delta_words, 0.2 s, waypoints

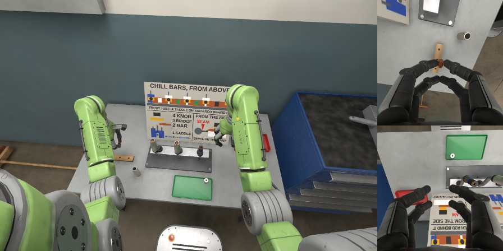R 161 631 363, 0 100 0, -100 0 8, 36, tips 18 -26 146, 18 26 146, -18 26 146, -18 -25 146. L -344 716 398, 1 100 -1, 8 -1 -100, 9, tips 19 13 146, 18 -12 146, -18 -6 143, -18 6 143. Base. Head 5 55. Camera 1667, 0 82 57, 100 0 0

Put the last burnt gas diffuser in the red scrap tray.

R left 31 down 5 away 8 tipaway 0 open 1t500500500i500500500m500500500r500500500 L left 10 down 34 away 1 tipaway 0 close 9t500492497i500511496m500505498r500495498 B500500500 E500500
